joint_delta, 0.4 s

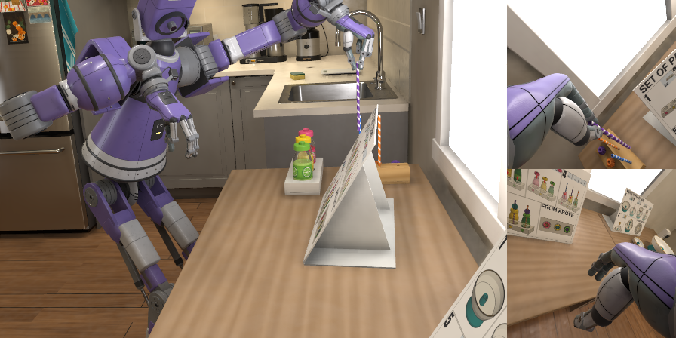R joints 70 80 -23 142 -115 94 -114, 405 -289 227, -1 0 -100, 97 -24 -1, 67, tips 15 6 125, 24 88 126, 7 88 125, -10 40 66. L joints 144 48 -92 89 78 -83 50, 605 243 355, 0 0 -100, -99 -17 0, 0, tips 16 -34 125, 17 -51 125, 6 -46 62, -11 -43 56. Torso joints 401. Base. Camera 1312 -1229 548, -57 77 -28, 81 58 -6

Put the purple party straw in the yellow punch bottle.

R509497503500505508498501t500500500i500500500r500500500 L546544493609525463557500t502488496i500504498m500500500r500500500 T497 B500500500
